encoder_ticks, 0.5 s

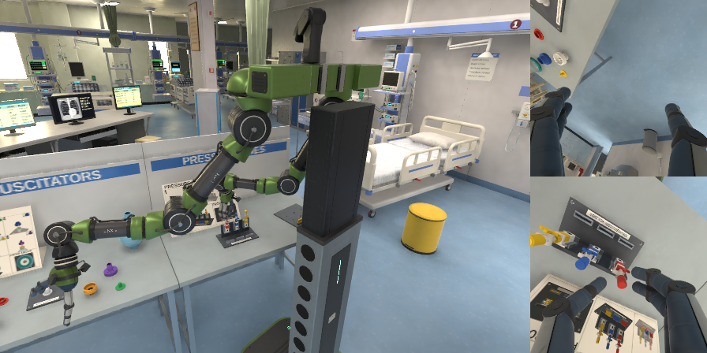R joints -36 19 73 -36 -99 -79, 510 22 913, -2 6 -100, -37 93 6, 34, tips 0 -25 146, 12 26 146, -12 26 147. L joints 63 33 61 -27 -97 -37, 320 820 987, 18 44 -88, -89 -30 -34, 126, tips 0 75 145, 12 -73 147, -12 -73 147. Torso joints 771. Base. Camera -603 794 1717, 67 -63 -39, -68 -73 2
1640,2263,2873,1641,921,1145,34,0,-25,146,12,26,146,-12,26,147,2770,2424,2747,1738,940,1625,126,0,75,145,12,-73,147,-12,-73,147,771,0,0,2048

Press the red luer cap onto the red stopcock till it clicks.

1600,2283,2879,1604,867,1152,26,0,-21,145,12,24,146,-12,21,147,2770,2424,2747,1738,940,1625,126,0,75,145,12,-73,147,-12,-73,147,771,0,0,2048
